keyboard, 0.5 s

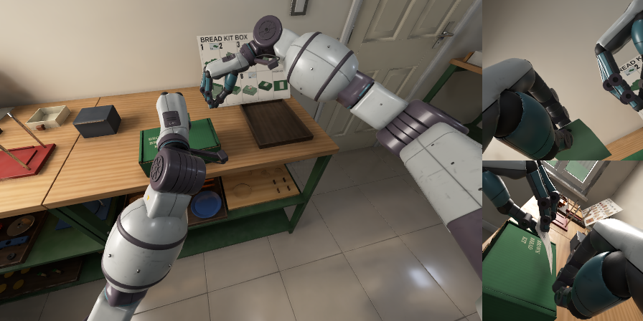R -91 320 569, -30 95 -5, -94 -31 -15, 0, tips 20 54 152, 29 65 154, 6 62 153. L -187 302 471, -29 54 79, 18 84 -51, 0, tips 22 -49 152, 29 -65 153, 6 -66 153. Base. Camera 1325, 0 73 68, 100 0 0

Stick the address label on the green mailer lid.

L> d4 f1
